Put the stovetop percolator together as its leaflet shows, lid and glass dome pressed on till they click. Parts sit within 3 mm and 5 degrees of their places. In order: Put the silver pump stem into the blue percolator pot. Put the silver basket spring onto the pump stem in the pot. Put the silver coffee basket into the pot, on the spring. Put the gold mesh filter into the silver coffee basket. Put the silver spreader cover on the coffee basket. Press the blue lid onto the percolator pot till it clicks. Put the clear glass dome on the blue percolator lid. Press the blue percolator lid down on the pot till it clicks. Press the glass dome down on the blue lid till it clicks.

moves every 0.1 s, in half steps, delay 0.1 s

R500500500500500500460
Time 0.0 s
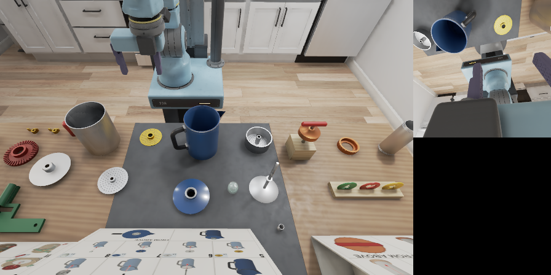C552 R470574358500600500400500499072e465497435

R511504494500500500460
R528512485500500500460
R548522475500496500500
R563526468500490500500
R574530461500484500500
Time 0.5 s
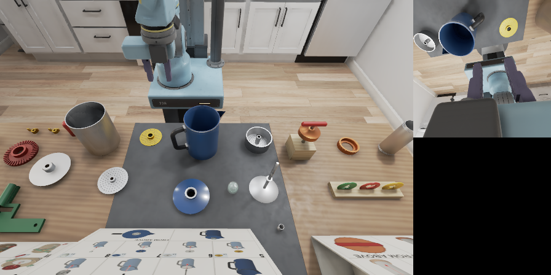C552 R477577354500600500400500497030e466497431

R585532454500482500500
R587532454500484500500
R592530457500484500500
R592530457498484498500
R586528456498484498500
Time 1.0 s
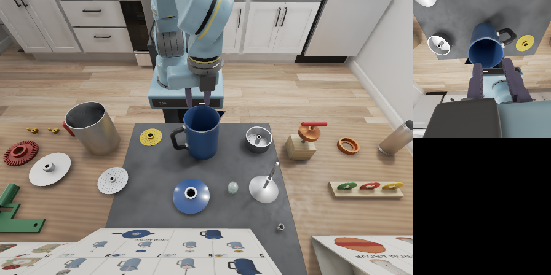C552 R501586342499600501402500481030e472502413

R583528455500482500500
R585528454500482500500
R588528456500484498500
R586526458500484498500
R586530458498484500500
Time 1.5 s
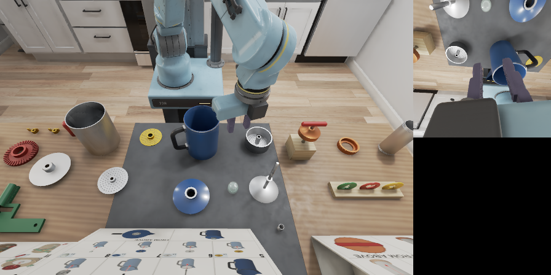C552 R525593330500600500406500465030e483511395

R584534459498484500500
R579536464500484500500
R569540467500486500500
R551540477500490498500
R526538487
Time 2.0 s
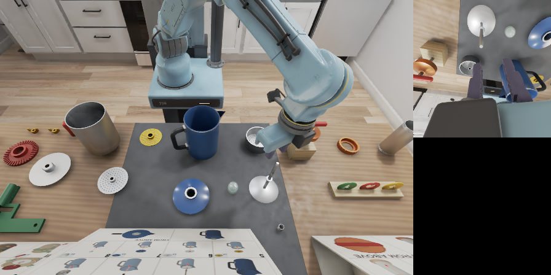C552 R546603320499600500412500452030e497526381

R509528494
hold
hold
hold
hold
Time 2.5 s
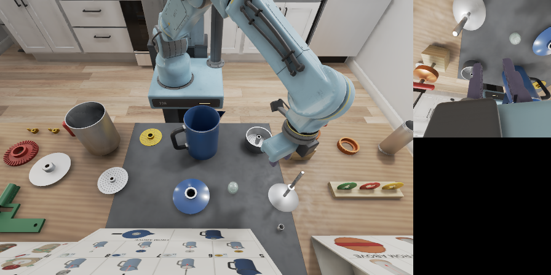C552 R548608319500600500413500451030e499530378

hold
R515500493
R536500486
R553502476
R558502473498500502500
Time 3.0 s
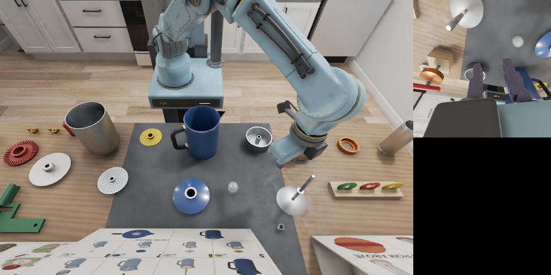C552 R555608316500600500413500452030e504536376

R553502476
R540500487
R521498492
hold
hold
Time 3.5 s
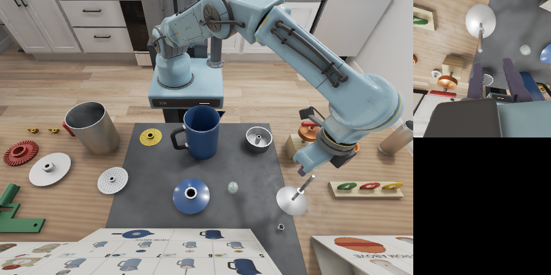C552 R564608312499600500413499451030e512544374

hold
R513506492
R522514486500500498500
R520530486
R509540494
R504540499
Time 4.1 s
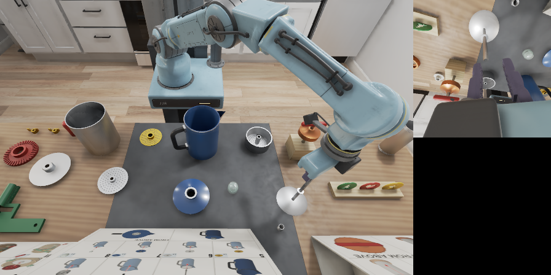C552 R567612310500600499413500451030e515550371

R500532500
R498520498
R495512497
hold
hold
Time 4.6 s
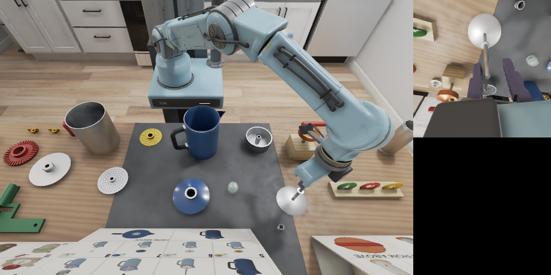C552 R567619310500600499413500451030e515552370

hold
R500500500500498500470
hold
hold
hold
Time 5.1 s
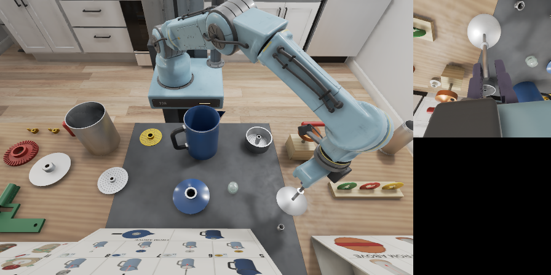C552 R567619309500600499413500451013e514552370

hold
hold
R498488502
R496466503
R486444511
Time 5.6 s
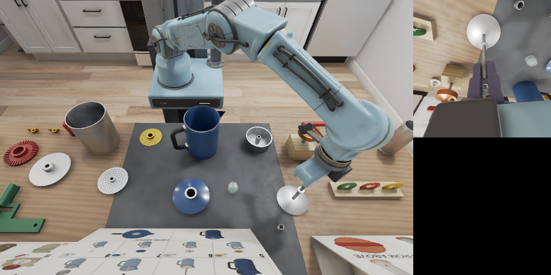C552 R567616310500600499413500451008e514550371

R468434524
R451430535
R439430543
R433436548502500500500
R428436553
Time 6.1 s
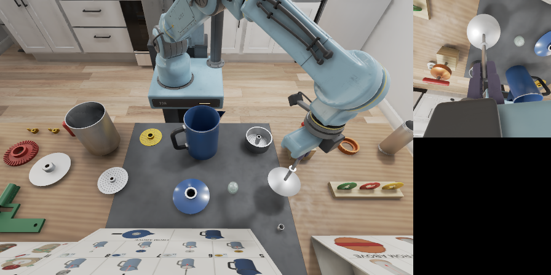C552 R555599318500600499413500451008e505534378

R426436554
R428436551
R424436550
R422438552
R422448554
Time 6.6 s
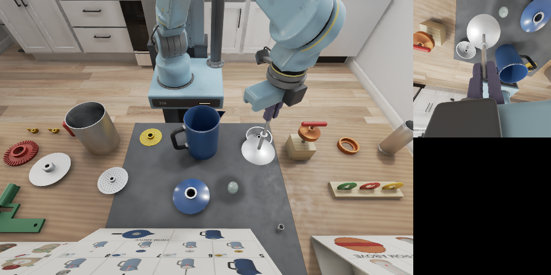C552 R534582333501600500413501451008e488513395

R419460557
R413472562
R408480563
R409488559
R412496554
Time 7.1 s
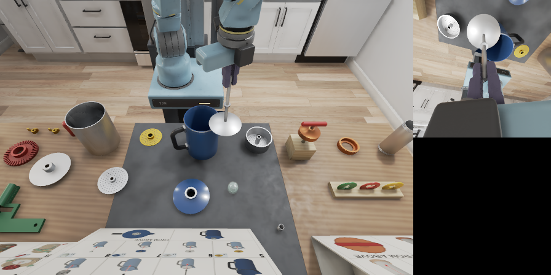C552 R511573349501600500413501451008e475501416

R427504545
R451510533
R473512519
hold
hold
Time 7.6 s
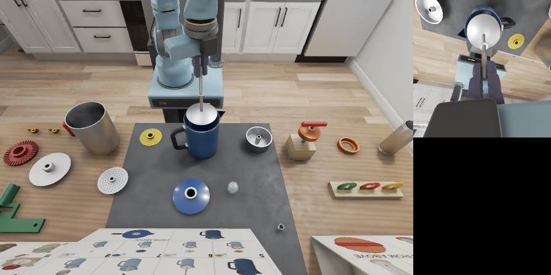C552 R497575358501600500413501451008e469497430

hold
R500500500
R500502500
R503518504
R505538505
R502556502
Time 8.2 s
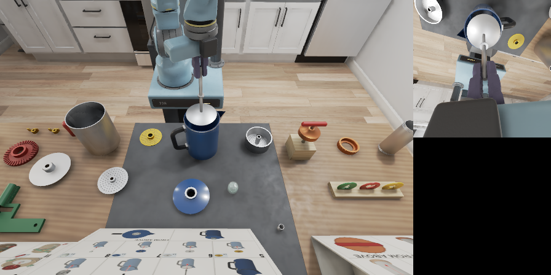C552 R497577359501600500413501451008e469497430

R500568498
R502586500
R505596503
R502596502498500500500
R498590500
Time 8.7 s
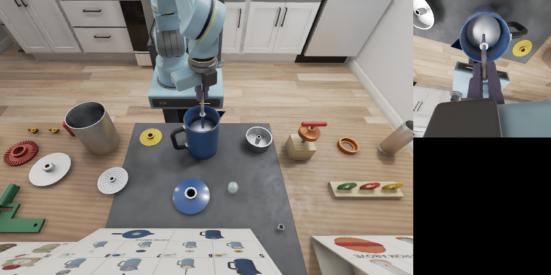C552 R498600359501600500413500451008e472500417

R498578498
R500564498
R500544498
R500530500
R500514498
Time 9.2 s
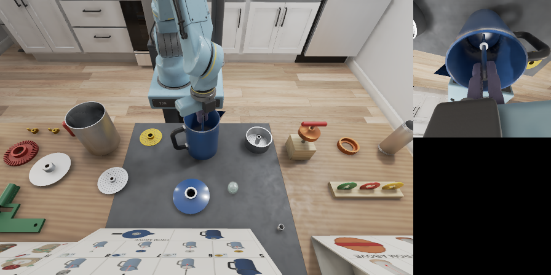C552 R498617359500600499413500451008e474504407

hold
hold
R500500500
hold
hold
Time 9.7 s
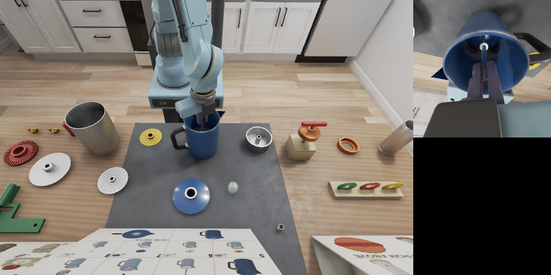C552 R497618359500600499413500451008e475505406

hold
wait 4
R500500500500500500522
hold
hold
hold
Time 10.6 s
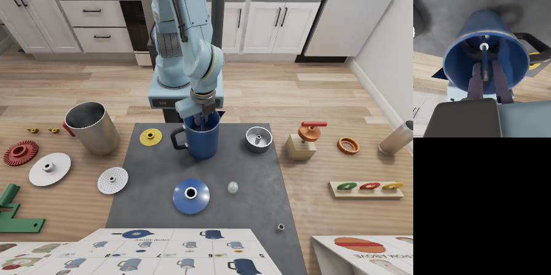C552 R497618359500600499413500451028e475505406

hold
R503498504
R505490505
R504462501
R509440492
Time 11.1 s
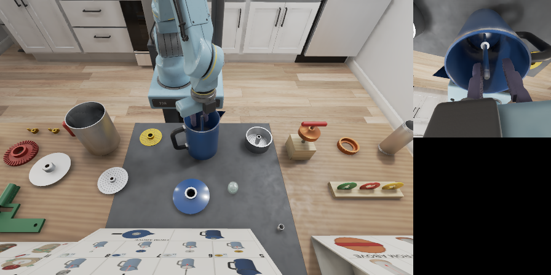C552 R498617359500600499413500451030e475504407

R529448467
R552474438
R563512422
R565534421
R567542419
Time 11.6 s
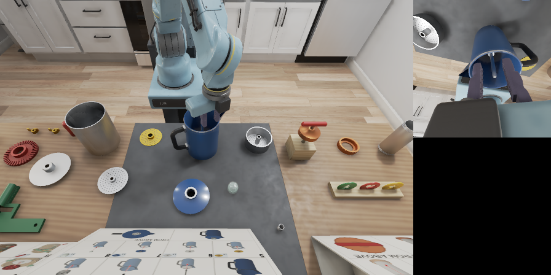C552 R508609348500600499413500451030e477506404

R565542421500502500500
R565542421
R562544424
R566544425
R568542427
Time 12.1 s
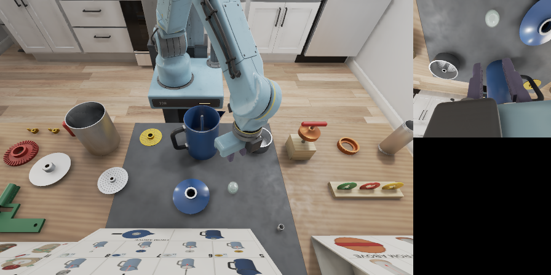C552 R525620326500600500413500451030e490522383

R566538425
R565538419
R560540424
R555540429
R548538439
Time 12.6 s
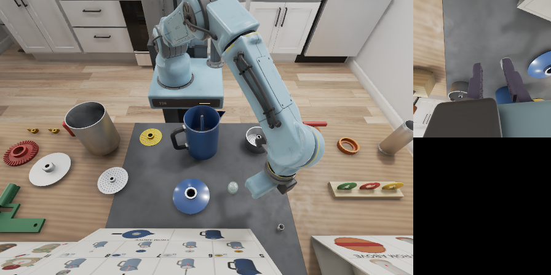C552 R543631306500600500413500451030e503545368

R542538448
R537536455
R525540469
R513540483
R505526491
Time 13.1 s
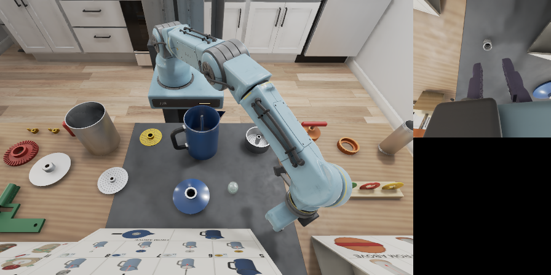C552 R554642292500600500413500451030e512574359

hold
hold
hold
R503510493502500500500
R505520491
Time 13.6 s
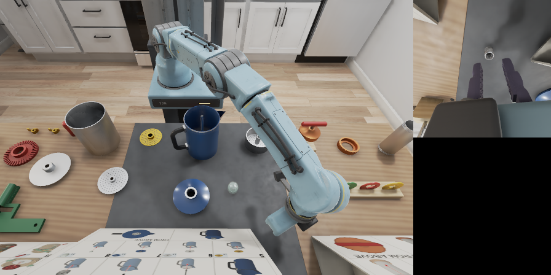C552 R555644291500600500413500451030e513575359

R505528493
R501524496
R499518496
R497512496
hold
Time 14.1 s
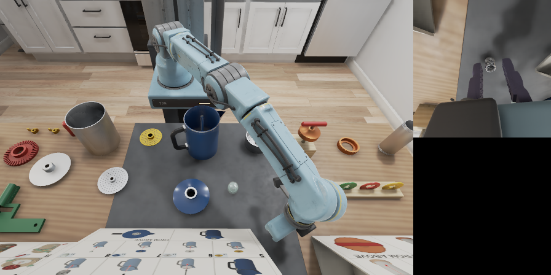C552 R555650289500600501413500451030e514585358

hold
hold
R500500500500500500470
hold
hold
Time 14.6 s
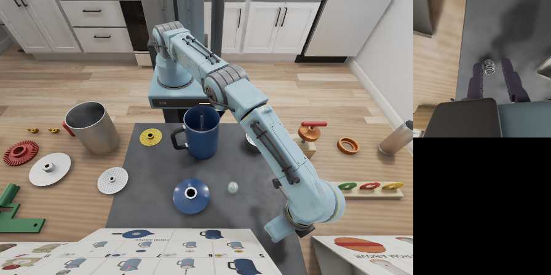C552 R555651289500600500413500451024e514585358

hold
hold
hold
R500496500
R498476500
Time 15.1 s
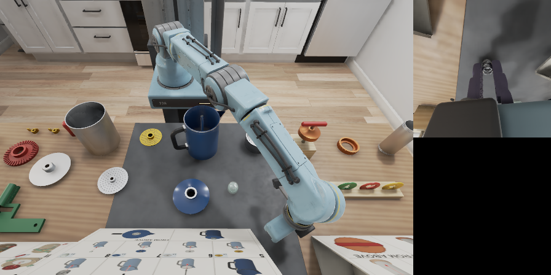C552 R555651289500600501413500451015e514585358

R496456503
R486450513500502500500
R478458526
R471460533500502500500
R465462541500502500500
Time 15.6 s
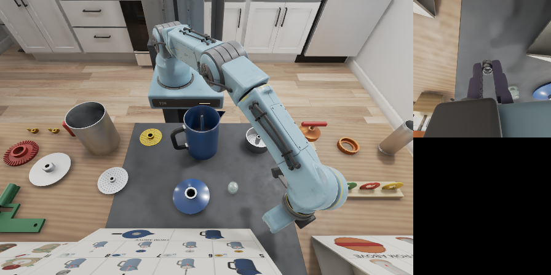C552 R551640293500600500412501452015e511571359

R456466550500502500500
R446464562500504500500
R442462573
R437460580502502502500
R437456580502504502500
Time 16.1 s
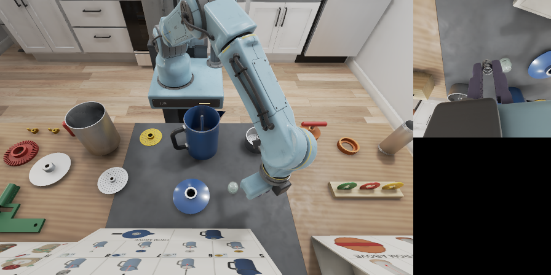C552 R538630310501600500411500454015e500542369

R437452580
R433450583500502502500
R431452581500502502500
R435452581502504500500
R439448580502504500500
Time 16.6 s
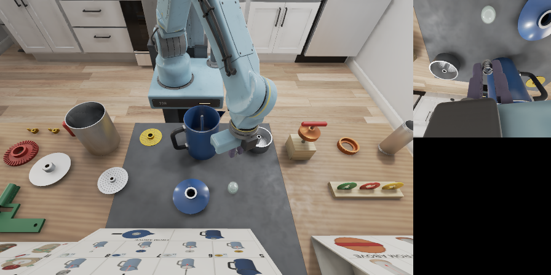C552 R520617332500600500410500457015e488519386

R439448580502504502500
R438454576
R438464572500502502500
R446480562500502500500
R463500545
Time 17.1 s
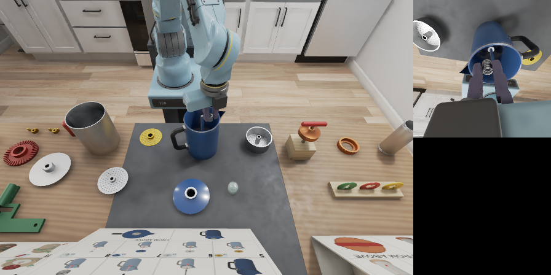C552 R503605353500600499408500460015e476504408

R478512526
R492510512
hold
R500500500
hold
hold
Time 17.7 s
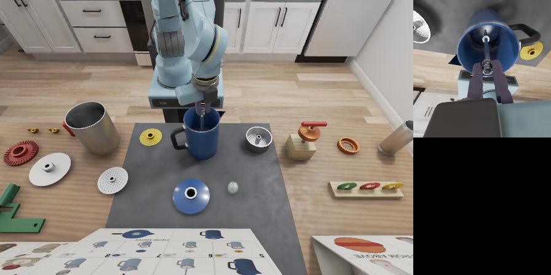C552 R499607358500600500408500460015e474502414

hold
R498504502
R496508503
R496510503
R498510502
R498510502
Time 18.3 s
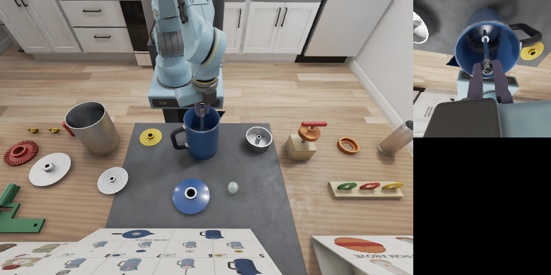C552 R498609359500600500408500460015e474502413

R498510500
R500510500
hold
R500502500
hold
hold
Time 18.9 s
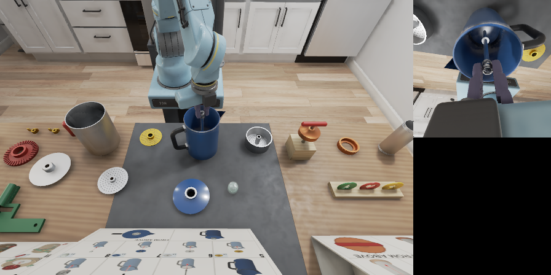C552 R498611359500600500408500460015e474502412

R500520498
R500542498
R499554496
R500554498
R500546500
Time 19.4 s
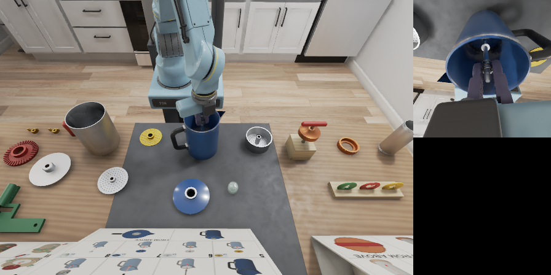C552 R498620358500600500408500460015e476505406

R500534500
R500520500
hold
hold
hold
R500500500500500500515
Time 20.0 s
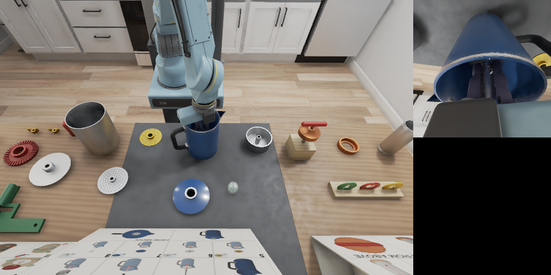C552 R498626358500600500408500460015e478508400

hold
hold
hold
R500498502
R503494504
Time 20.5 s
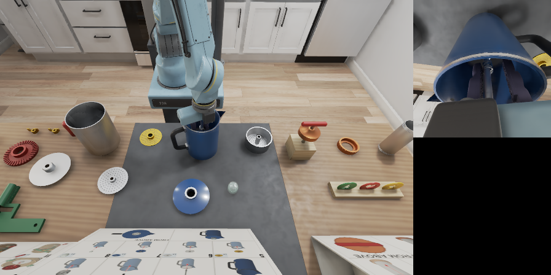C552 R498626358500600500408500460030e478508400

R503476504
R500448502
R506424501500506500500
R520412500500514500500
R547430504500524500500
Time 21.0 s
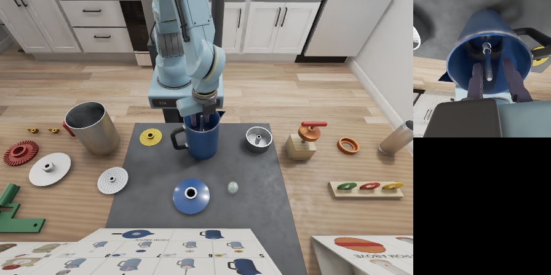C552 R500613359500600500407500464030e475503412

R578468506500532500500
R601498509502536500500
R612512513502538500500
R606524516500538500500
R597540511500536500500
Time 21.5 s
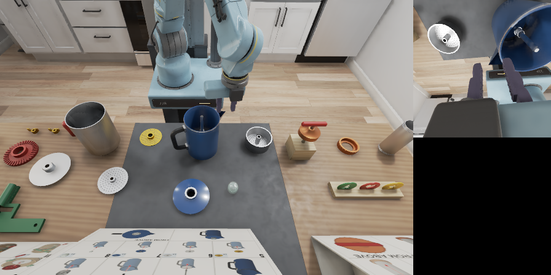C552 R521607361500600500400500491030e484504411

R586558505500536500500
R574576503500538500500
R562584505500536500500
R550586505500534500500
R537576504500526498500
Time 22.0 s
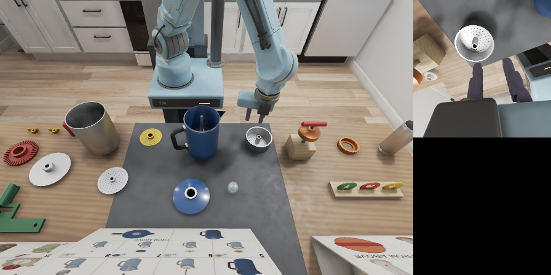C552 R545627363499600501404499529030e507517401

R520558500498514498500
R508538501
hold
hold
hold
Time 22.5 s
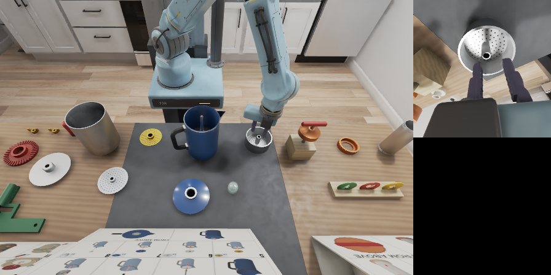C552 R549638363500600500408500538030e513522398

hold
R503518493
R506534489502500500500
R506542491
R502536498
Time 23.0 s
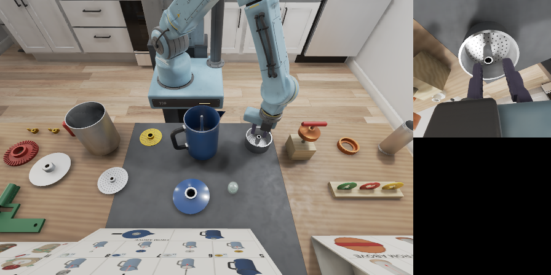C552 R550643362500600501408499538030e516527394

R498526500
R496516501
R496506501
hold
hold
